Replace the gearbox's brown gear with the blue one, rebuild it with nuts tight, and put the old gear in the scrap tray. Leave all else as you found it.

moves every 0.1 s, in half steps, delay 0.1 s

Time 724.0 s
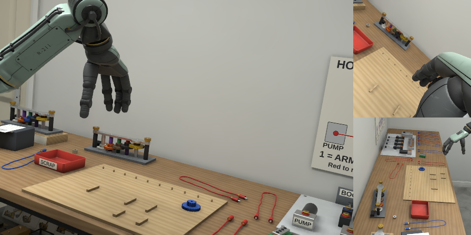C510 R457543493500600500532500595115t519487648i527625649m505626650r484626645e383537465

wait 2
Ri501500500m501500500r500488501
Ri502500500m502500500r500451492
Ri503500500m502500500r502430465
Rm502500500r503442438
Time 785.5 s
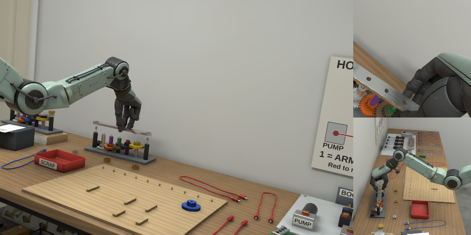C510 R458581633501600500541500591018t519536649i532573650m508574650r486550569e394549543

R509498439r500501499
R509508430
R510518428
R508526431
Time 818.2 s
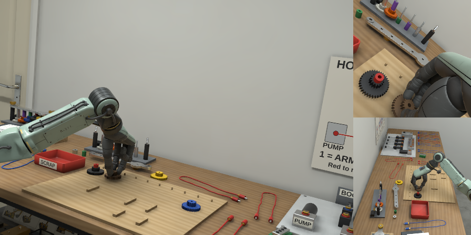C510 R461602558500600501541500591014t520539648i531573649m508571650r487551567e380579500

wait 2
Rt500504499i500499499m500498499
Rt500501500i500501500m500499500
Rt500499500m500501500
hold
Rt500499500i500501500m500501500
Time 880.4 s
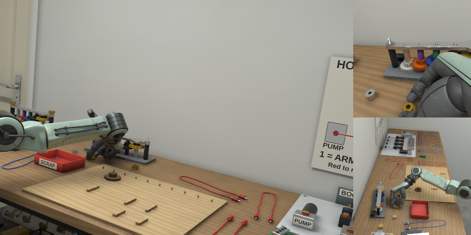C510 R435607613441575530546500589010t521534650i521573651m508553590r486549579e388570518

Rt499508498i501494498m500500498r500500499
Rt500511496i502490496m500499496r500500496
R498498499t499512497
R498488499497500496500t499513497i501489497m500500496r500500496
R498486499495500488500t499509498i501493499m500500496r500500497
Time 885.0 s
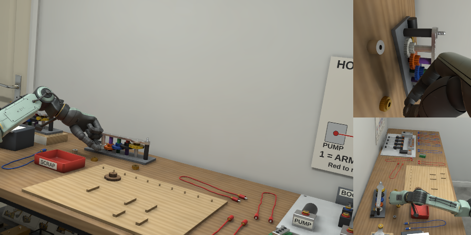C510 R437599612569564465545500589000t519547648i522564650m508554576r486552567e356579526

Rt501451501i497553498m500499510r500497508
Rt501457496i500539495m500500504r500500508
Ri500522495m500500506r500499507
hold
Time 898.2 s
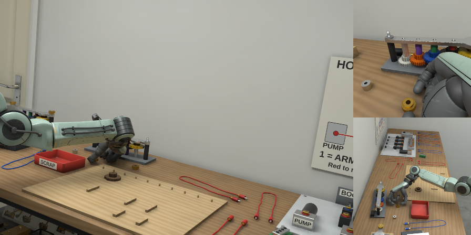C510 R438610611441576526539499592022t522527629i522585631m508552588r487549579e393566519

R484506505495500493500
R484504505491500484500
R492500502487502474500r500500501
R497496501487504470500
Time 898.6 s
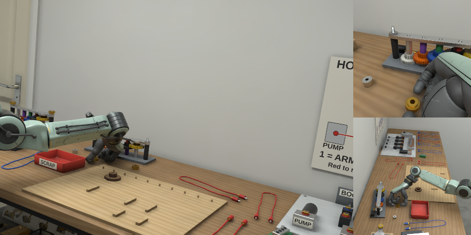C510 R436612611450584522539500592022t522528629i522585631m508553589r487549584e389569519

R498496499485504469500r500500497
R497498501485504469500r500500496
R497500501486504467500
R497500501484502466500
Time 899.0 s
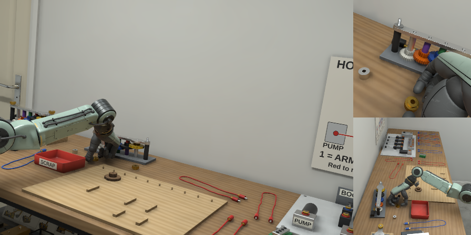C510 R437611611472595513542500591022t522528629i522585631m508553589r487549581e381573519

R497498501483502468500
R499496502483504468500
R497500501483504468500
R497500501483502468500
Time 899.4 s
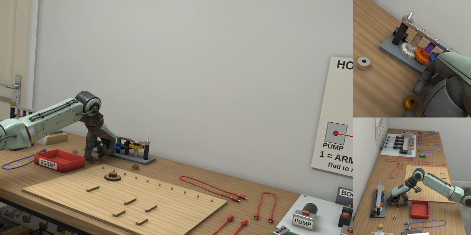C510 R438611610497600501545500589022t522528629i522585631m508553589r487549580e374576520

R497498501484502466500
R496500503484504466500
R496502503483504468500
R499500502482504467500
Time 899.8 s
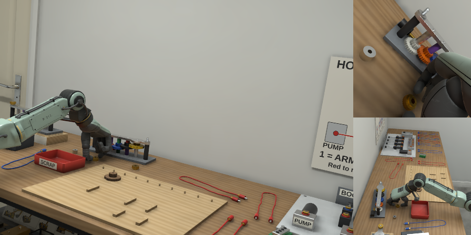C510 R439611610522597489547499588022t522528629i522585631m508553589r487549580e367578521

R497500501481504469500
R496500503482502470500
R496502503482502467500
R497502501482504467500
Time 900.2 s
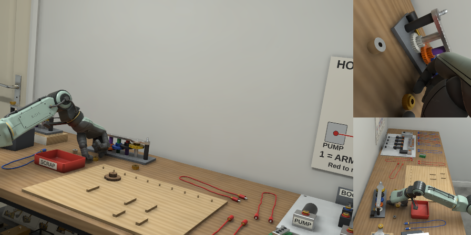C510 R439610610544587475549500587022t522528629i522585631m508553589r487549580e362579523

R497502501482504470500
R497502501483504473500
R499502502484502475500
R499500502488502480500
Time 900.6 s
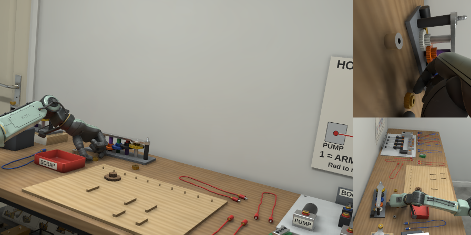C510 R440610609560571463552500585022t522528629i522585631m508553589r487549580e357579525

R499500502493502487500
hold
R498502499498500499500
R499500497
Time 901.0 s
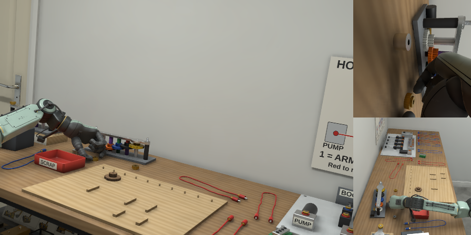C510 R440610609565564459553500585022t522528629i522585631m508553589r487549580e356579526

hold
R500500500
R499502502497496496500
R499502502496494491500
R498504499496494491500
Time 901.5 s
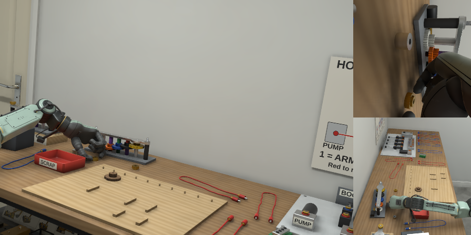C510 R440610609567563460552500586022t522528629i522585631m508553589r487549580e356579526

R500502500497496494500
R500502500
hold
hold
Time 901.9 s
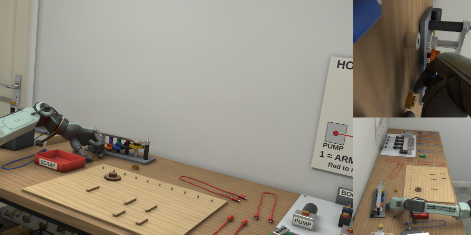C510 R440610609571558460549500587022t522528629i522585631m508553589r487549580e355580525

R499500502t500502500i500498500
R496500503t500505500i501494500
hold
Ri501494500
Ri500494500
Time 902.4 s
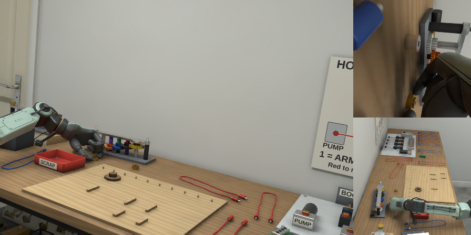C510 R439610610571558460549500587016t522531629i523580631m508553589r487549580e355580525

Rt500502500i500495500
Rt501502500i501494500
Rt500504499i500497499
Rt500501499r500500499
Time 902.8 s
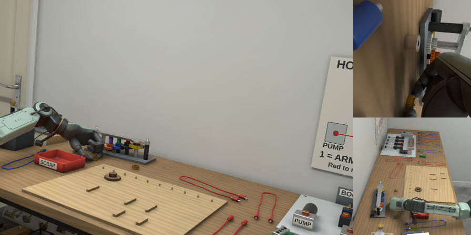C510 R439610610571558460549500587011t522534629i524575631m508553589r487549580e355580525

R501494498t501503498i501497498m500500497r500500496
R500486500t501501498m500500496
R500486500503498504500t500500499i500498499r500500496
R500490500506498510500m500500496r500500497
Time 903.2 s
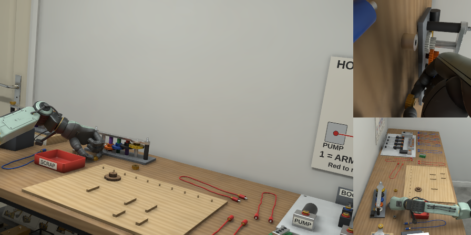C510 R439609610571558460549500587009t523535628i524574631m508553587r487549577e355580525

R503494499510500519500r500501497
R504496500514498528500t500502500i500498500
R505496498517498532500i500498500m500500499
R504496497518498533500t500502501i500498501m499500507r500499506
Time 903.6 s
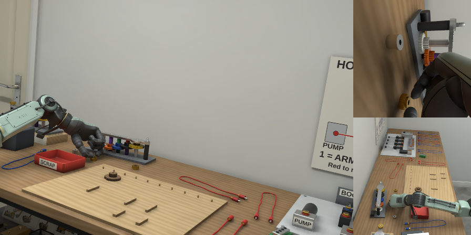C510 R439608610562570466548500588009t522535628i524572630m508553583r487549573e357579524

R504496497518498533500t500504501i501496501
R506498497517498532500t500505500i501495500
R505498498517498532500t500505500i501495500
R505500498518498533500t500504500i500495500
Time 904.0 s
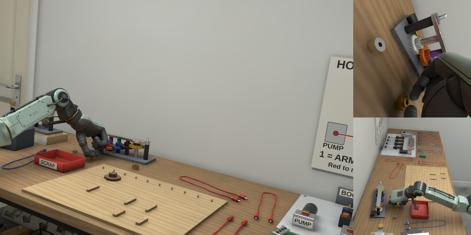C510 R439608610543587477547500588002t522539629i525568631m507553589r487548579e362579523

R506500497517498535500t500502499i500497499m500500499
R505500496517498535500t500504498i500496497m501500496r500500497
R504500497518500533500t500504498i501495497r500500496
R504500497517500532500m500500496
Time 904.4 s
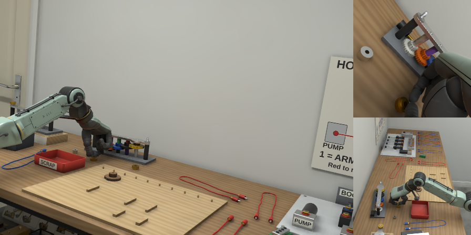C510 R439608610519598490545500589000t522543628i525563630m508553588r487549579e368577522

R503502499516498534500t500500501i500501502m500500504r500500503
R503502499516498534500t500503501
R503502499516498534500t500504501m500500504
R501502498516498534500t500505500
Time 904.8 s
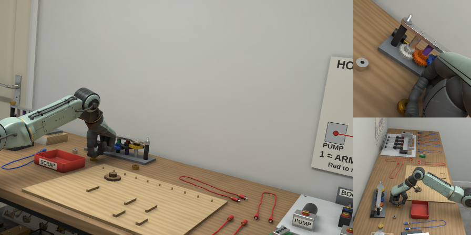C510 R439609610494600503544500590000t522545628i526562630m508552589r487548579e375576521

R501502498517498535500t500500499i500499500
R503504499517498532500t500501499i500497499m500500498r500500498
R503506499515498531500i500497498m500499496r500500496
R503504499512500527500
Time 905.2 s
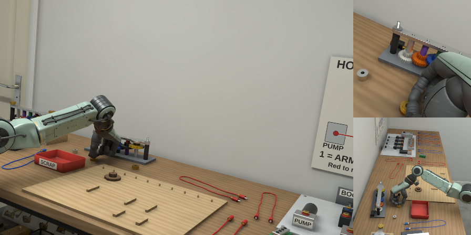C510 R438609611469594515542500591000t522547628i525563631m508553589r487549579e382573519

R501504498509500521500m500500496r500500497
R500504500507500513500r500501497
R499502502503500506500m500501497
hold
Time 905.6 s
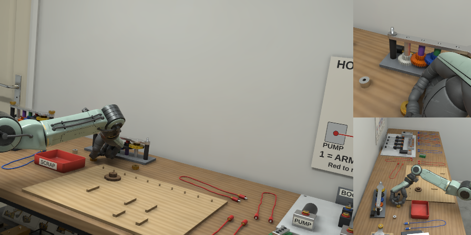C510 R438609611454586521542500591000t522547628i525562630m508552584r487549574e386571519

hold
R498498499502500501500
R500496500501500503500t500497500i499504500m500500501r500500501
R500496500501500503500t500489502i498514501m500499504r500499504
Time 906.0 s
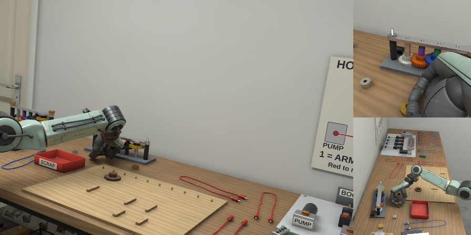C510 R437609611452585522542500591000t522547628i525562630m508553583r487550573e386571519

Rt500483500i497520500m500500506r500499506
Rt500485500i498517500m500499504
R500500500m499500503
hold
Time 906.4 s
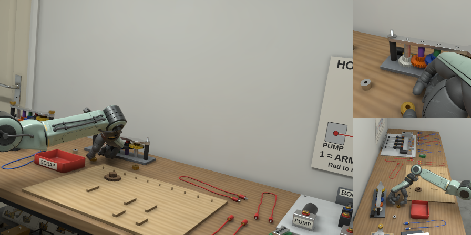C510 R437609611452585522542500591018t522530629i523583631m508552588r487549579e387570519

hold
R491500500
R483502498
R485508499
R496512500
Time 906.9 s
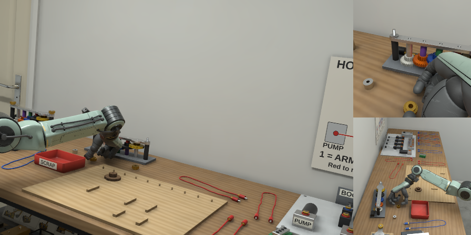C510 R435609611452585522542500591021t522528629i523584631m507552589r487549579e385572518

R500514500
R500512500
R500506500
hold
